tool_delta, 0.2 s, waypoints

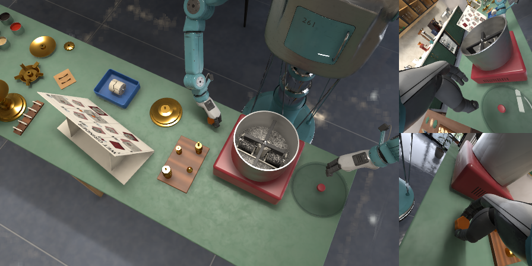R 37 1336 655, 0 100 0, 60 0 -80, 31, tips 15 22 124, 21 68 125, 4 69 125. L 455 1076 339, 0 100 0, 99 0 16, 56, tips 15 -11 124, 21 -82 125, 4 -82 125. Base. Camera 1360, -1 92 40, 100 2 0

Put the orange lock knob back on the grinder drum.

R500500494500500499485t504532489i499478493m500489497 L500500500500500500499t500499500i500501500m500500500
